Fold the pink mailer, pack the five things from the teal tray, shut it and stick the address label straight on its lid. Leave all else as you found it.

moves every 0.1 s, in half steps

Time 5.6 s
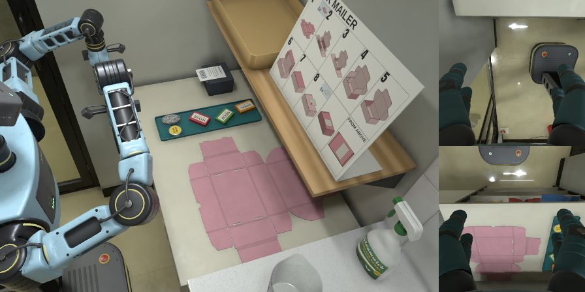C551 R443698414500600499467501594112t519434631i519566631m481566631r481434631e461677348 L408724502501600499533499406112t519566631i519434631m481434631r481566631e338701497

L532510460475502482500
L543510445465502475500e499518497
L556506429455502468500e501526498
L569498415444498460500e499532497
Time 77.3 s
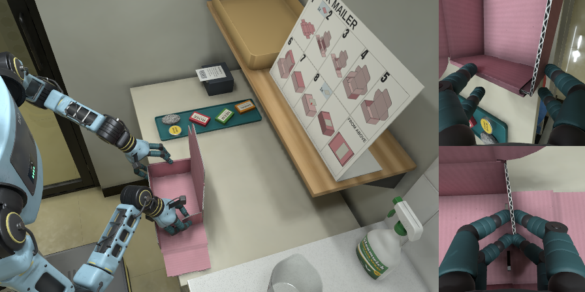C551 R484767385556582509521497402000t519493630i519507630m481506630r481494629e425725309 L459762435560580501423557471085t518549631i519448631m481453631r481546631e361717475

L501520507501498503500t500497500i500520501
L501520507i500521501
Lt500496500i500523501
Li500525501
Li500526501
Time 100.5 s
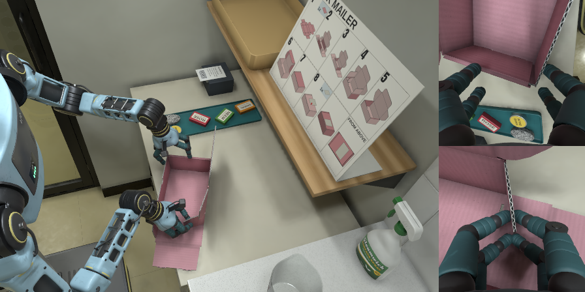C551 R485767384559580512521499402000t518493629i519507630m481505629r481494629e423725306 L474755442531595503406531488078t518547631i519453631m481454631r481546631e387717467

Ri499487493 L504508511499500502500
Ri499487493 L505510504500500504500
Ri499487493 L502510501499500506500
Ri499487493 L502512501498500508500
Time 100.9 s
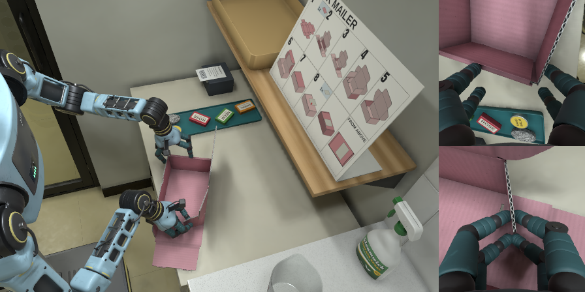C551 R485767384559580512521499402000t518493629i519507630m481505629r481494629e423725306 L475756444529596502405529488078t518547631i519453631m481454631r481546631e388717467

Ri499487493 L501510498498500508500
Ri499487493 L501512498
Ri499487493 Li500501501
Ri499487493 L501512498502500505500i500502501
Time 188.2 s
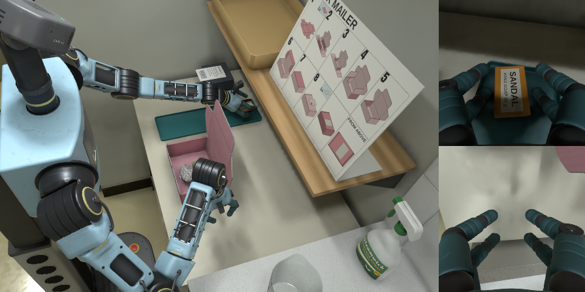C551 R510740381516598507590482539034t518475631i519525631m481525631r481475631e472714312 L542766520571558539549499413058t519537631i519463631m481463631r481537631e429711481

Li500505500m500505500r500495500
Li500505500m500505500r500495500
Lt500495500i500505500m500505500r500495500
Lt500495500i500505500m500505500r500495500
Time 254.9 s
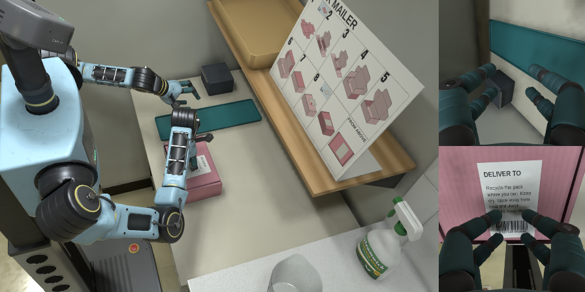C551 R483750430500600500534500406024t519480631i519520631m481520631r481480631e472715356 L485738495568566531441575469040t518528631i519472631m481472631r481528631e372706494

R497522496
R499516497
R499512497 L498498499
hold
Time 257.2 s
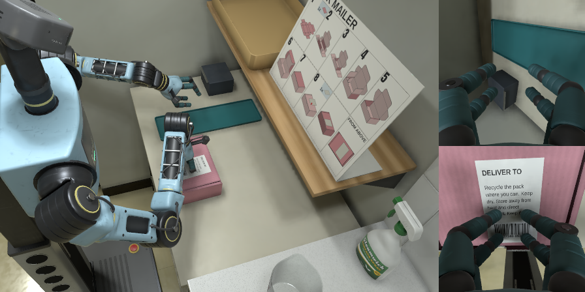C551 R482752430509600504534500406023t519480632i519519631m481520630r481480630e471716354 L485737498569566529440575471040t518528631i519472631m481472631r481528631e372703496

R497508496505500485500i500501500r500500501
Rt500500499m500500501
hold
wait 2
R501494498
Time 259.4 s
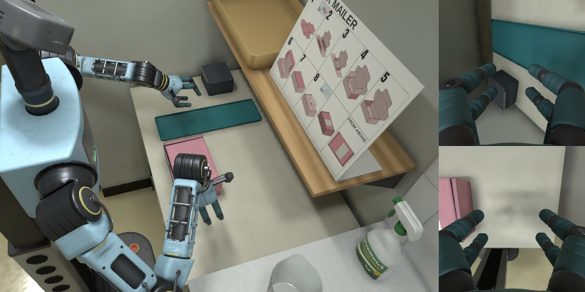C551 R503733382524597509534500406070t519457631i519543631m481543632r481457631e476709308 L485737498569566529440575471040t518528631i519472631m481472631r481528631e372703496

hold
R498498499501500498500
hold
R498500499
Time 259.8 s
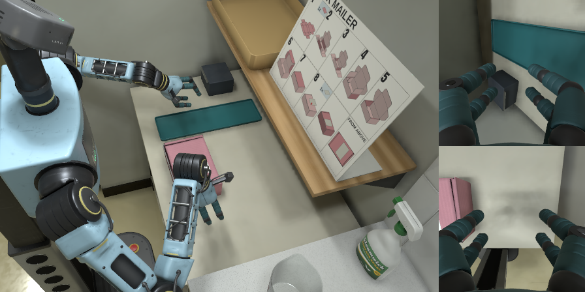C551 R503732382525597509534500406070t519457631i519543631m481543632r481457631e476709308 L485737498569566529440575471040t518528631i519472631m481472631r481528631e372703496

hold
hold
hold
hold
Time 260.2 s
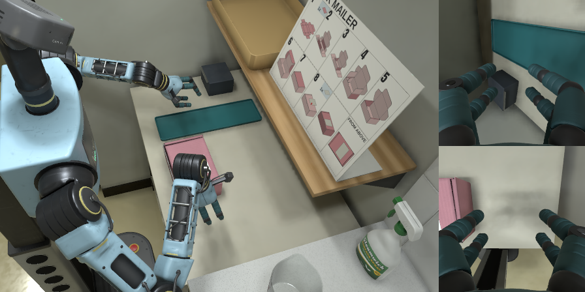C551 R503733382525597509534500406070t519457631i519543631m481543632r481457631e475709308 L485737498569566529440575471040t518528631i519472631m481472631r481528631e372703496

hold
hold
hold
hold
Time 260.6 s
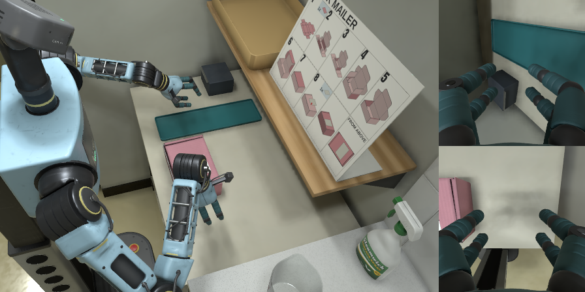C551 R503733382525597509534500406070t519457631i519543631m481543632r481457631e475709308 L485737498569566529440575471040t518528631i519472631m481472631r481528631e372703496

done
